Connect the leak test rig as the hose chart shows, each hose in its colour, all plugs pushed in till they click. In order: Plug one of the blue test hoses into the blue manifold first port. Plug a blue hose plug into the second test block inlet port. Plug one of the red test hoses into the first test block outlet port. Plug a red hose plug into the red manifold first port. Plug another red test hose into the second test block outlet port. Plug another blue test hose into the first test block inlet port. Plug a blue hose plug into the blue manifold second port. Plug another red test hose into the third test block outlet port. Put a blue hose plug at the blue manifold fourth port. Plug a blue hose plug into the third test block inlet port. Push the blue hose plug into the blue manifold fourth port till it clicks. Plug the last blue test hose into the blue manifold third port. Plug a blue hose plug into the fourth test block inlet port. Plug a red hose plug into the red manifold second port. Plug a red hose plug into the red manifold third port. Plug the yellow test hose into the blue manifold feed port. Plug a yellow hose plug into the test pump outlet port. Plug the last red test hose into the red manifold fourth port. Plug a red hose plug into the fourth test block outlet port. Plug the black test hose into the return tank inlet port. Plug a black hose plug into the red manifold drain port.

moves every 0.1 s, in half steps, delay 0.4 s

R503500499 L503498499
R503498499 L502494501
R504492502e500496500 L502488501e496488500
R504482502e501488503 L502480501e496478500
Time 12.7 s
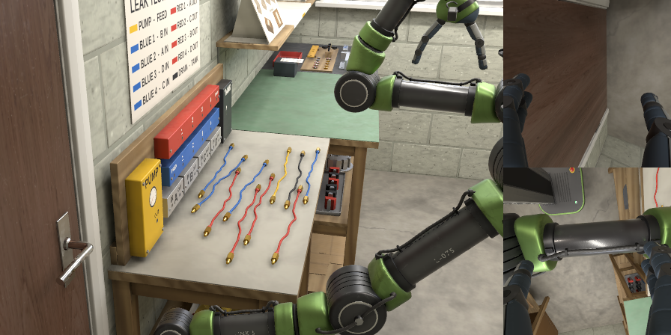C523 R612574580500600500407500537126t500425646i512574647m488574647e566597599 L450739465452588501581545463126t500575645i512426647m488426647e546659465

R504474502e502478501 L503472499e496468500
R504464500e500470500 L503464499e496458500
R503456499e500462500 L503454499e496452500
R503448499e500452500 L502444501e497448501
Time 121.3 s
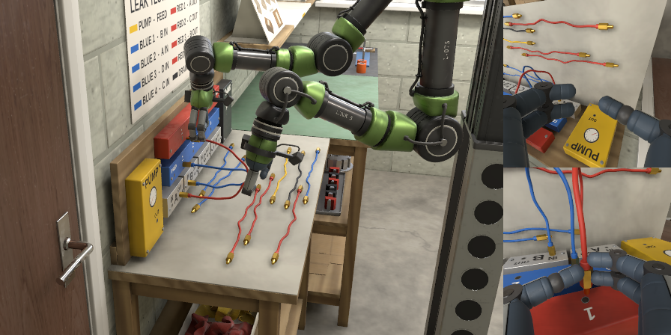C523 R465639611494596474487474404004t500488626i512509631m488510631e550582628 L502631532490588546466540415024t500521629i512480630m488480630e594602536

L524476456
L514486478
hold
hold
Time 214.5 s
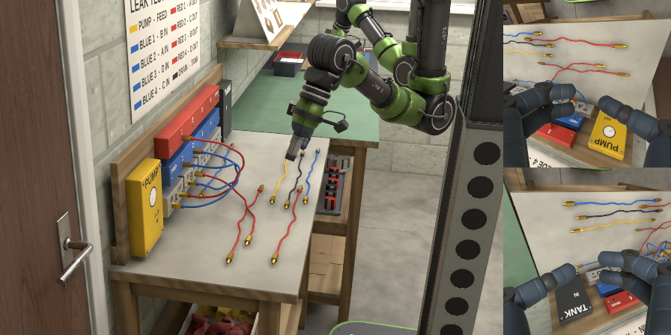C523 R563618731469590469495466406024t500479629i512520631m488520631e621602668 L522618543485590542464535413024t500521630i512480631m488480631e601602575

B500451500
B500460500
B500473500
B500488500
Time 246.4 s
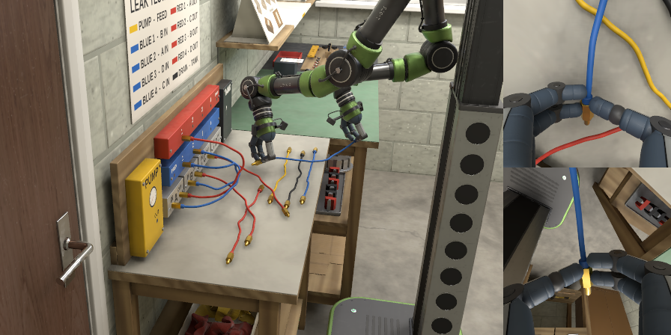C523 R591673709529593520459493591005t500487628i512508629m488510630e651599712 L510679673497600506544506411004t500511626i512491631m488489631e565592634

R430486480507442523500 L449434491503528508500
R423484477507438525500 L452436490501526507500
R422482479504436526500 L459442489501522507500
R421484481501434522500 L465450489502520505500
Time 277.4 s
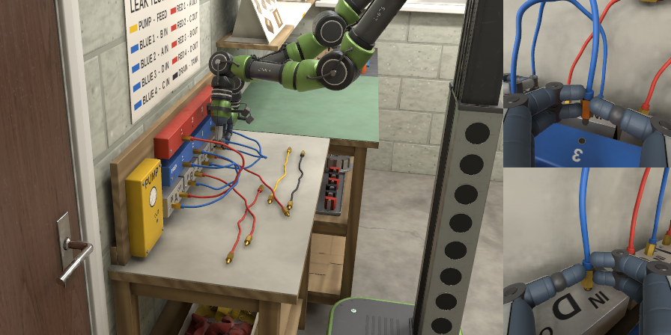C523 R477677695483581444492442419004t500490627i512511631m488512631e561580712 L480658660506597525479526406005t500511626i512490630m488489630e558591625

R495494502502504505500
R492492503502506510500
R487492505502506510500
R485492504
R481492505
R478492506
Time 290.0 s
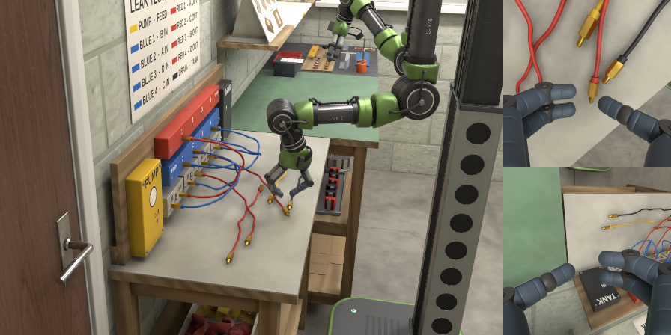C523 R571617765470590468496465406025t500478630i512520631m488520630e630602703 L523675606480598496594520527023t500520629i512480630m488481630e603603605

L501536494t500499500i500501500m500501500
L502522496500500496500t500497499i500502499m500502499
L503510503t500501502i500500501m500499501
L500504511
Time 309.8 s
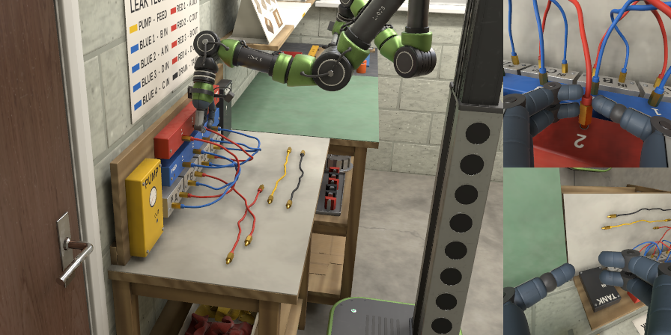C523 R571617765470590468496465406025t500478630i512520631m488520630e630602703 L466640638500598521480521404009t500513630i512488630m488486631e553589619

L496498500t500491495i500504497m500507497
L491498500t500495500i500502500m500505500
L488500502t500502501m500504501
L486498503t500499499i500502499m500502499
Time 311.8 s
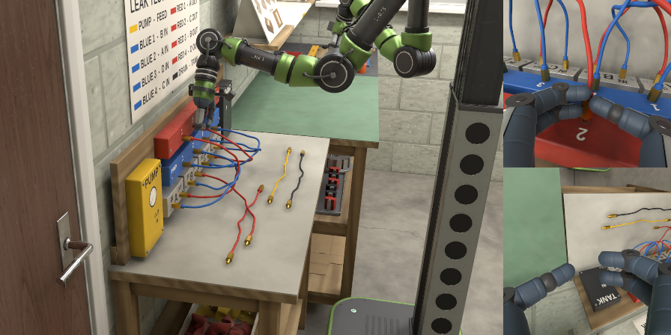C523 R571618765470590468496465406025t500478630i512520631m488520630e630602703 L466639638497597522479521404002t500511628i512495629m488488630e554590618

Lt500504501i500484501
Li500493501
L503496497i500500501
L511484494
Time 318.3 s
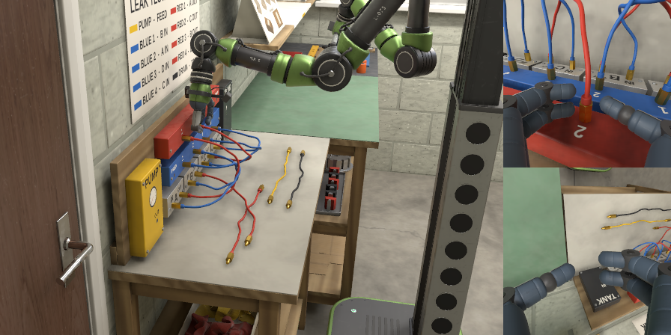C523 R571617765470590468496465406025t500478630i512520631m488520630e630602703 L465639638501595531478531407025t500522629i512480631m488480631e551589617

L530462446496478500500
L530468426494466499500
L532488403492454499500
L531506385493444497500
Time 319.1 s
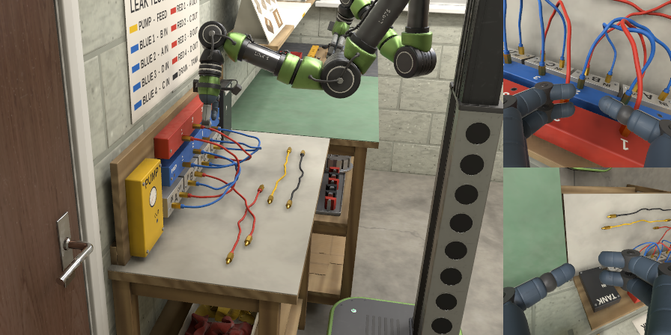C523 R571617765470590468496465406025t500478630i512520631m488520630e630602703 L471631625496596528496528404024t500521629i512480631m488480631e557592612

L545568393492436494500
L543572401492436494500
L546580409494436493500
L546584415493436491500
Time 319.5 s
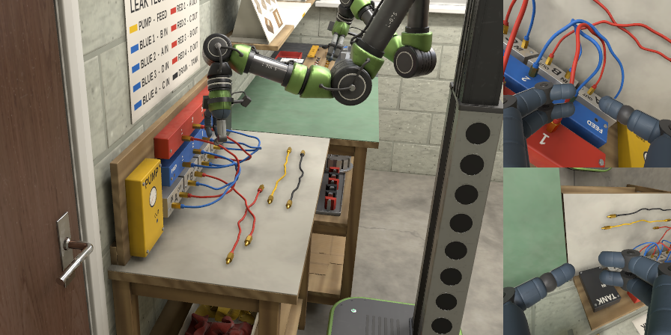C523 R571617765470590468496465406025t500478630i512520631m488520630e630602703 L476637604489597520531523408024t500521629i512480631m488480631e562595606

L552590420494436489500
L556592426495436487500
L557588433497438488500
L553580443498444490500
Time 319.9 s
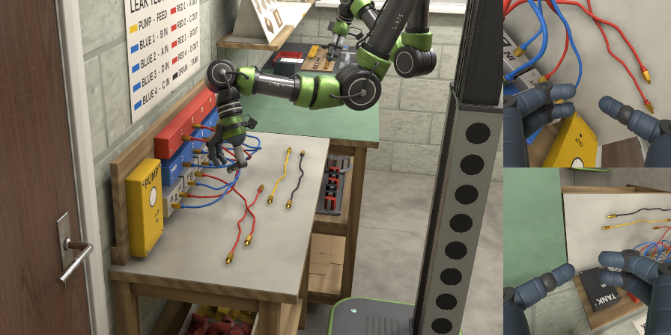C523 R571617765470590468496465406025t500478630i512520631m488520630e630602703 L483650587486598511565517426024t500521629i512480631m488480631e565596602

L542562459499458493500
L529544473500472496500
L517524486499484497500
hold
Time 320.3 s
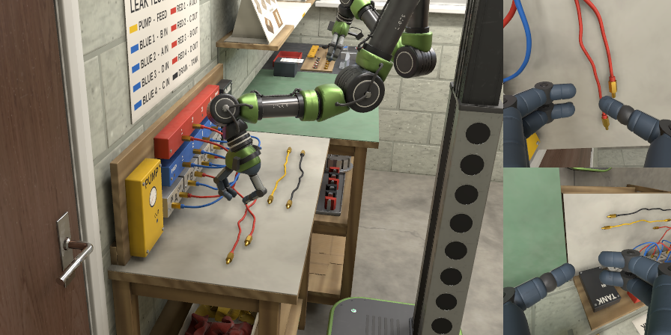C523 R571617765470590468496465406025t500478630i512520631m488520630e630602703 L492666573491600504589510455024t500521629i512480631m488480631e565596597

hold
hold
hold
hold
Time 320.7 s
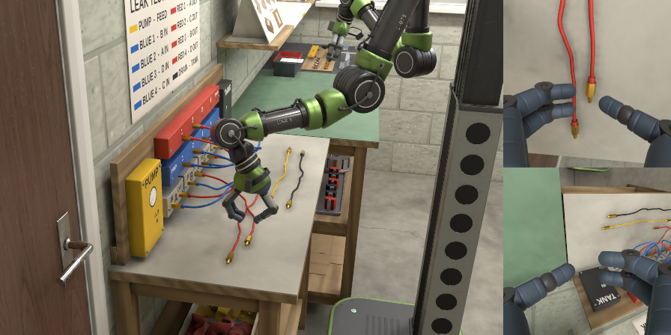C523 R571617765470590468496465406025t500478630i512520631m488520630e630602703 L498675568494600502596506474024t500521629i512480631m488480631e565596594

L504532500
L507564499
L507574499
L505556498
L503536499
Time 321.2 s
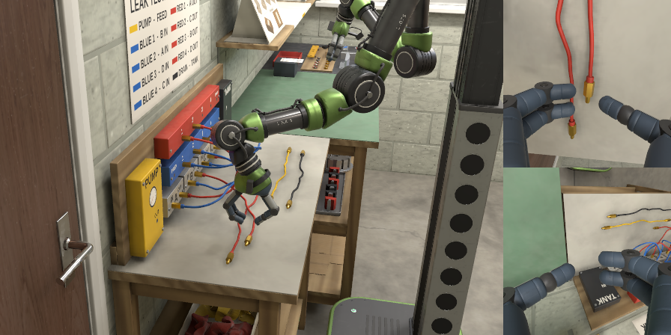C523 R571617765470590468496465406025t500478630i512520631m488520630e630602703 L498676567494600501597506475024t500521629i512480631m488480631e565596594

L503522499
L503512499
L501510498
hold
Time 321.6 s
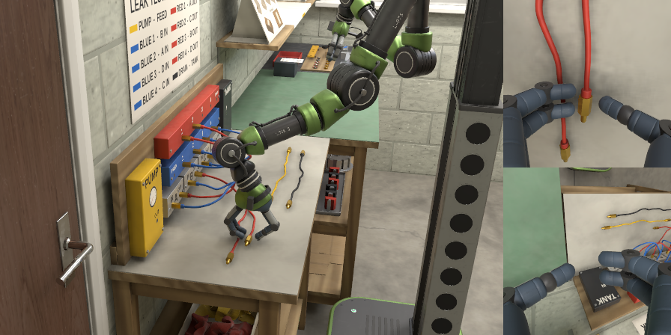C523 R571617765470590468496465406025t500478630i512520631m488520630e630602703 L499687567494600501597506475024t500521629i512480631m488480631e561594593

Lt500498502i500505500m500504500
Lt500497502m500505500
Li500505500m500505500
Lt500497502i500505500m500505500
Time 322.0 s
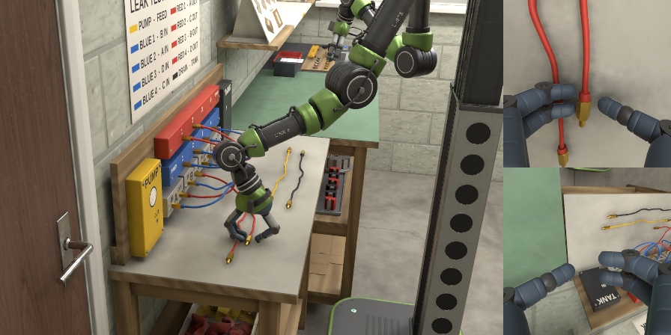C523 R572617765469590468496465406025t500478630i512520631m488520630e630602703 L499688567494600501597506475023t500520628i512480631m488479631e559593592

Lt500497502i500505500m500505500
Lt500497502i500505500m500505500
Lt500502502i500503500m500505500
Lt500502501i500500499m500506499
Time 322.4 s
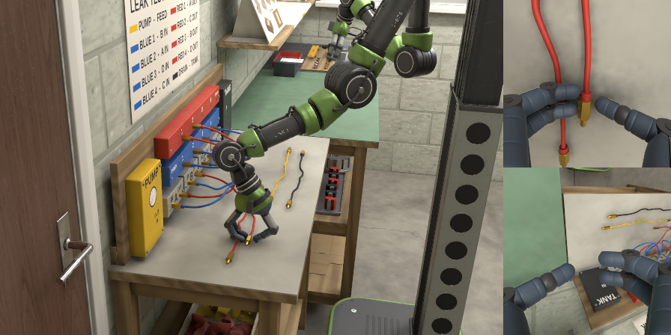C523 R571618765470590468496465406025t500478630i512520631m488520630e630602703 L499688567494600501597506475016t500517628i512485631m488482631e558593592

Lt500498499i500503498m500503498
Lt500493496i500507496m500506496
Lt500488493i500511494m500510494
Lt500487493i500511494m500511495
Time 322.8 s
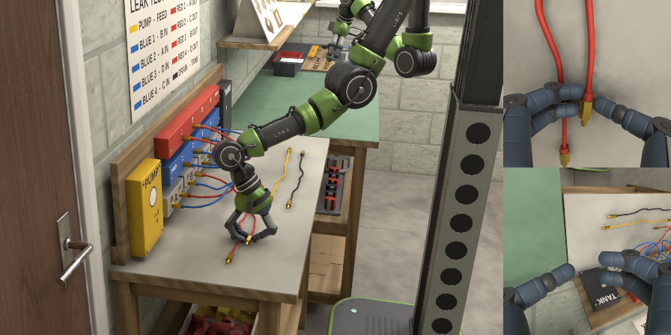C523 R572617765470590468496465406025t500478630i512520631m488520630e630602703 L499688567494600501597506475011t500515629i512488632m488485631e559593592

hold
L508504501t500489494m500510496
L508500501
L508496501
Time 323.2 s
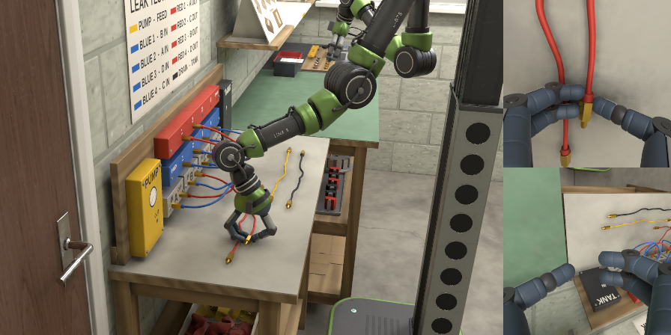C523 R571617765470590468496465406025t500478630i512520631m488520630e630602703 L498689567494600501597507475008t500513627i512489630m488486629e558593592

L506490501
L504484500
L503474499
L501458498
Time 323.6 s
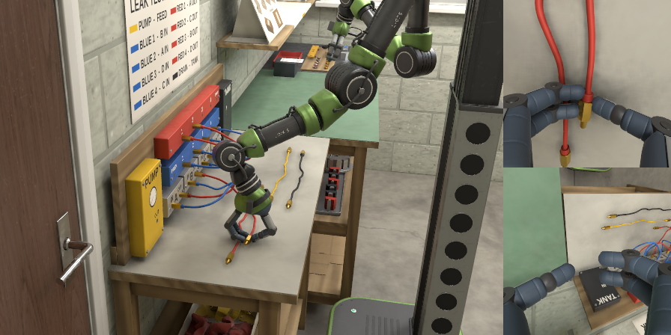C523 R571617765470590468496465406025t500478630i512520631m488520630e630602703 L499688567493600501597507475008t500512627i512489630m488486629e559593593

L499446497
L499456497
hold
hold
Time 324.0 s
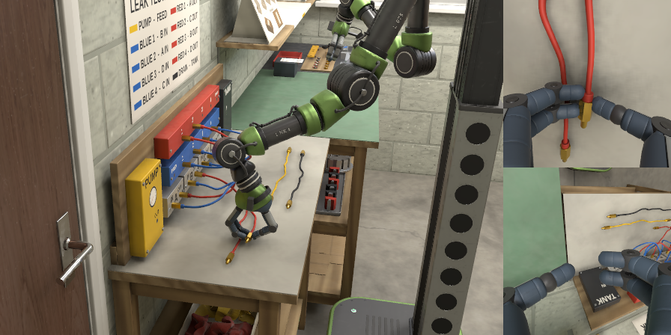C523 R571617764470590468496465406025t500478630i512520631m488520630e630602703 L499686567494600501597506475008t500512627i512489630m488486630e561594593

hold
hold
L502518501
L504536502
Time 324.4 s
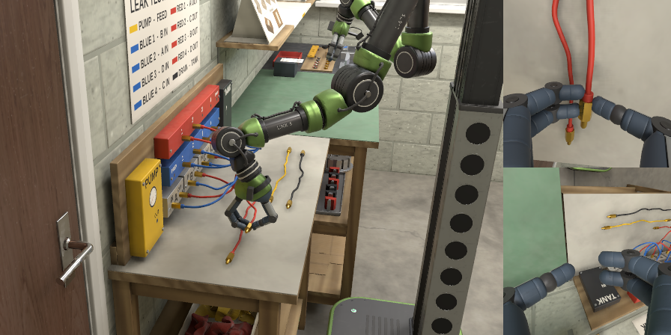C523 R571617765470590468496465406025t500478630i512520631m488520630e630602703 L499679566494600501597506475008t500512627i512489630m488486630e563595594

L504546502502498501500
L504540502
L502528501
L504518502
L502508501t500493496i500507496m500507497
Lt500501500i500499499m500501499
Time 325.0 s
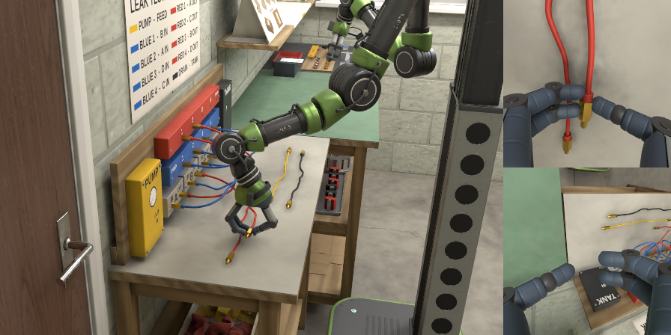C523 R571617765470590468496465406025t500478630i512520631m488520630e630602703 L499684567494600502597506476008t500512627i512489630m488486630e561594593

Lt500506502i500494500m500496500
Lt500506502i500493500m500496501
Lt500506502i500493500m500495501
L502502501t500506503i500497501m500496502
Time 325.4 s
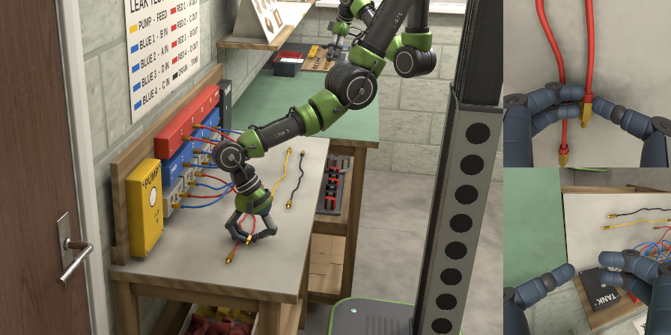C523 R571617765470590468496465406025t500478630i512520631m488520630e630602703 L499688567494600502597507476008t500512627i512489630m488486630e559593592

L505502504
L505504509t500505503
Lt500505503
L506506507t500505503
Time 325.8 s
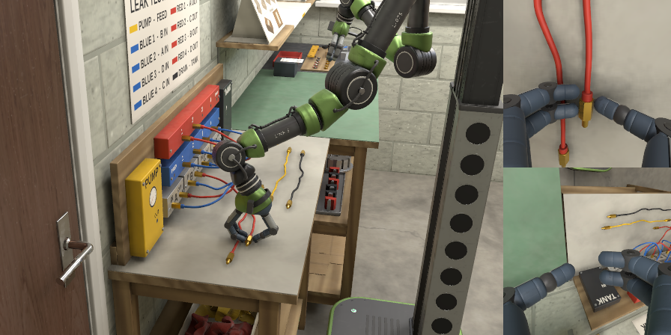C523 R571617765470590468496465406025t500478630i512520631m488520630e630602703 L499688567494600502597507476017t500517628i512483630m488483630e559593592

Lt500497502i500505500m500505500
Lt500497501m500506499
Lt500496501i500505500
Lt500496501i500505499m500506499
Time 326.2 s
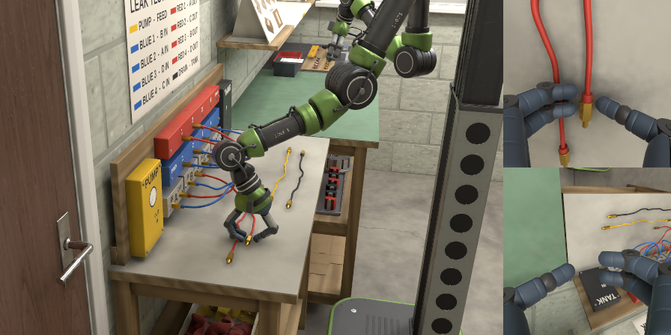C523 R571617765470590468496465406025t500478630i512520631m488520630e630602703 L499688567494600502597507476020t500518628i512482631m488481631e559593593

Lt500502502i500505500m500501500
Lt500502501i500505500
Lt500501501i500501500m500501500
L504502502t500495498i500503497m500505497
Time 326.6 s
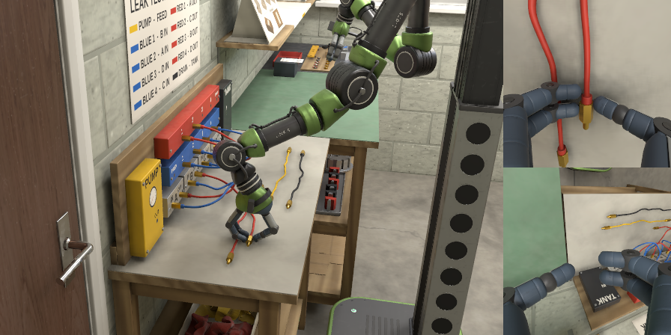C523 R571617765470590468496465406025t500478630i512520631m488520630e630602703 L499688567494600502597506476012t500515628i512486631m488485631e559593593

L504496502t500490495i500507495m500509495
L504492502t500487492i500510493m500511493
L503484499i500510494m500511494
L503476499m500510495
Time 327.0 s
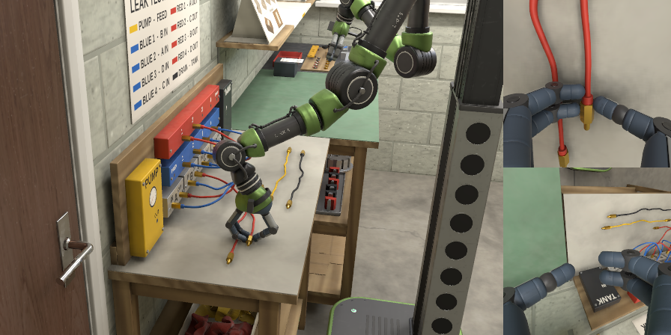C523 R571617765470590468496465406025t500478630i512520631m488520630e630602703 L499688568494600502597506476010t500515628i512489631m488486631e559593593

L503464499t500492496i500506497m500508497
L503450499t500493497m500507497
L503450499
hold
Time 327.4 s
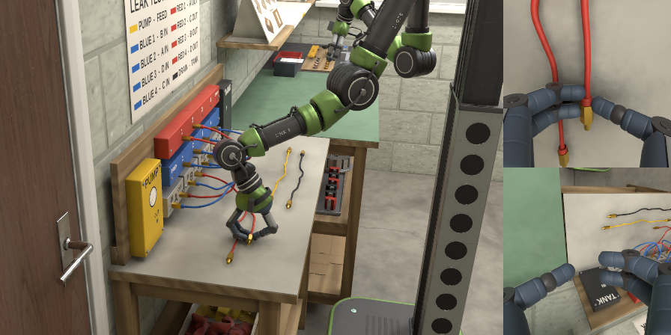C523 R571617765470590468496465406025t500478630i512520631m488520630e630602703 L499687568494600502597506476006t500512627i512490630m488487630e561594593

Lt500491495i500507496m500508496
Lt500492496i500506497
hold
hold
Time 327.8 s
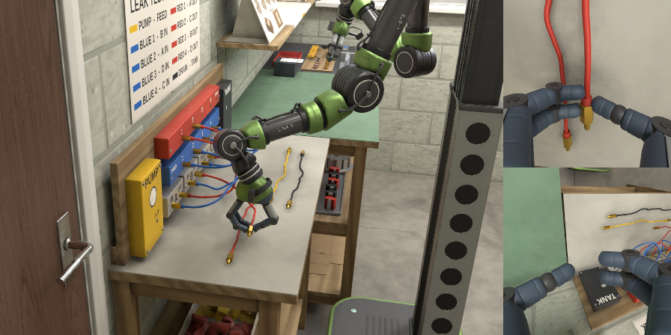C523 R571617765470590468496465406025t500478630i512520631m488520630e630602703 L499680568494600502597507476007t500513628i512490630m488487630e564595594

L507492509500502500500
L516488522499504502500
L531480544499508506500
L546472564500512511500
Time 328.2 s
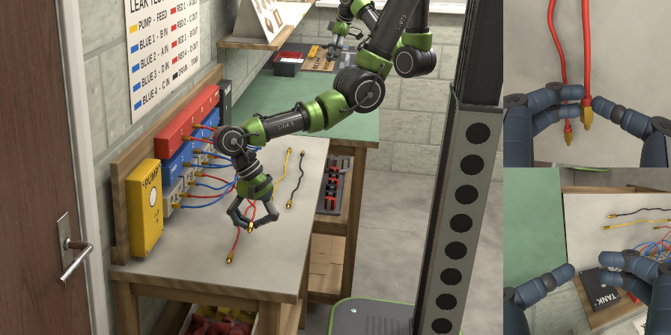C523 R571617765470590468496465406025t500478630i512520631m488520630e630602703 L500679567494600502597506476007t500512628i512490630m488487630e565596594

L556462588499518517500
L563456606499522522500t500491495i500508496m500509496
L566456618501526522500t500490494i500509495m500510495
L567460621504526521500t500488493m500511495
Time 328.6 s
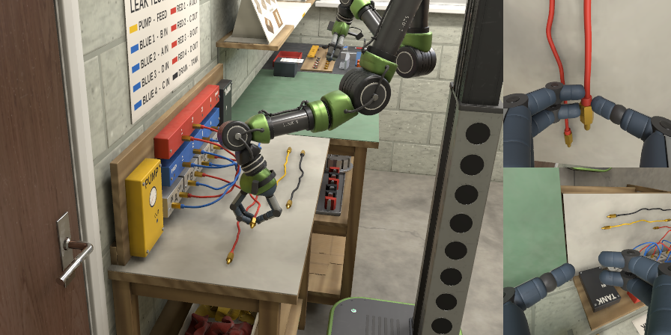C523 R571617764470590468496465406025t500478630i512520631m488520630e630602703 L502677572492600502596508473007t500512628i512490630m488487630e569597596

L560462618505530518500i500510495
L549458613506534516500
L539450611506540516500i500510494m500511494
L533444610506546516500
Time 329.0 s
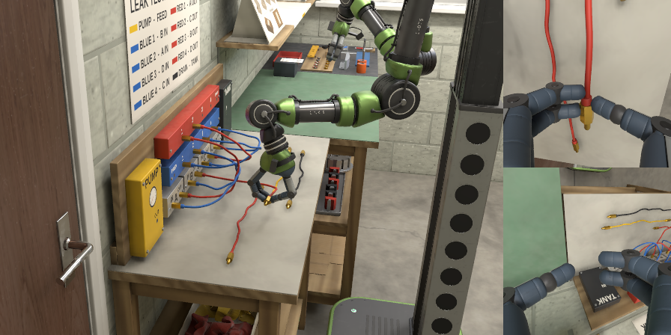C523 R571617765470590468496465406025t500478630i512520631m488520630e630602703 L512669590480598503590519461007t500512628i512490630m488487630e590602603

L526440612507552514500
L518440615507558514500
L501442612506562511500
L485444605502566510500
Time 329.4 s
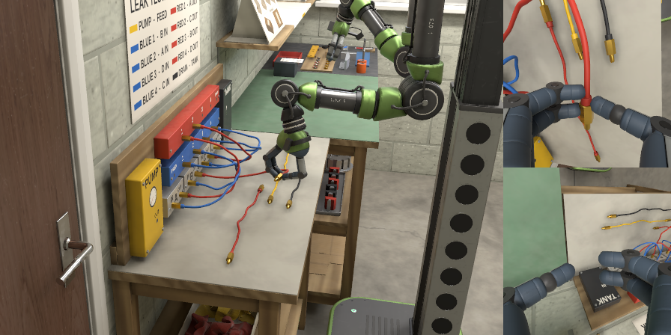C523 R571617765470590468496465406025t500478630i512520631m488520630e630602703 L520662610472595510578529444006t500512627i512490631m488487630e606603604

L465444596499568508500
L451446588496570505500t500492496i500507496m500509496
L440448583493570501500m500508496
L433452580490566498500
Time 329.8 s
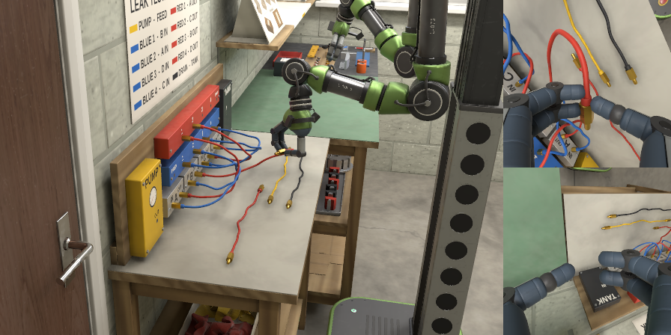C523 R571617765470590468496465406025t500478630i512520631m488520630e630602703 L522652630470593523552536422006t500512627i512490631m488487630e610602601

L422460575488560493500
L410472566488552488500
L398484554487544484500
L390494542489538484500
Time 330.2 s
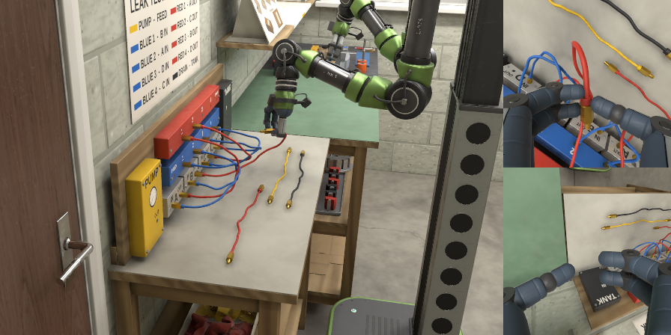C523 R571617765470590468496465406025t500478630i512520631m488520630e630602703 L513643645480593530515534407007t500512628i512489631m488487631e599603605

L390498533493536491500t500491495i500509495m500509496
L397500527499534497500t500489494i500510494m500510495
L412500521501526503500t500488493i500511493m500512494
L432500516503516503500
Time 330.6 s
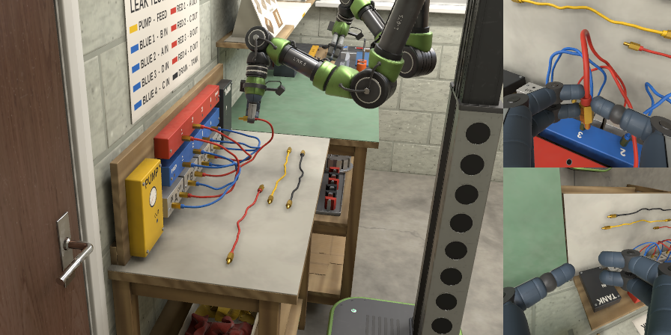C523 R571617765470590468496465406025t500478630i512520631m488520630e630602703 L498639656496596527488526404007t500512628i512489631m488487631e579600616

L455500509503508503500
L474500504
L488500502
hold
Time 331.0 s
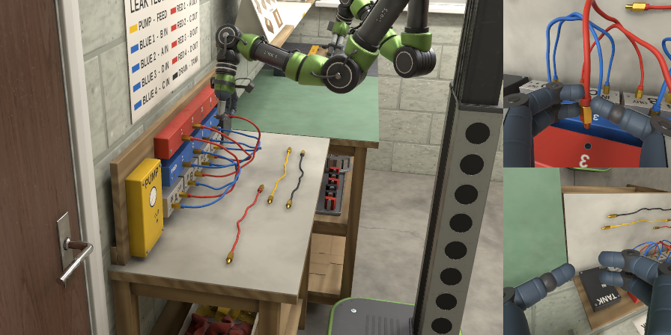C523 R571618765470590468496465406025t500478630i512520631m488520630e630602703 L480639661504597525471525408006t500511627i512489631m488487631e561592624

hold
hold
L498500495501500507500
L494502493503500514500
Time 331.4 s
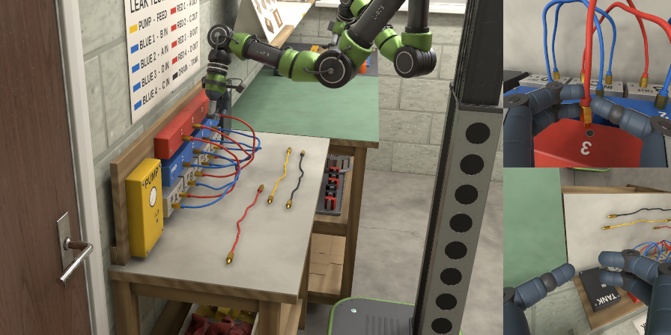C523 R571617765470590468496465406025t500478630i512520631m488520630e630602703 L475639662504596526469526409006t500511627i512489631m488487631e556590626

L489502495
L486500498
L485500500
L485500500
L489498500
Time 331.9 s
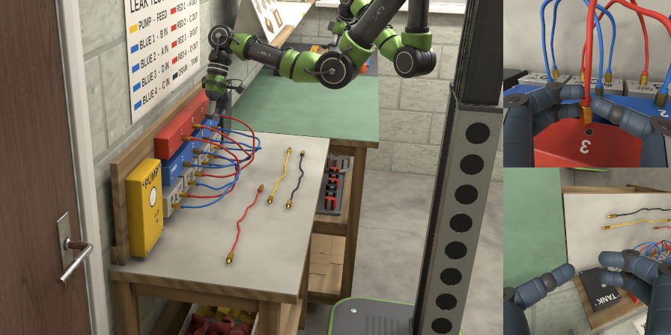C523 R571617765470590468496465406025t500478630i512520631m488520630e630602703 L474639662501596527468525409006t500511627i512489631m488487631e557590625

hold
hold
hold
L494498499
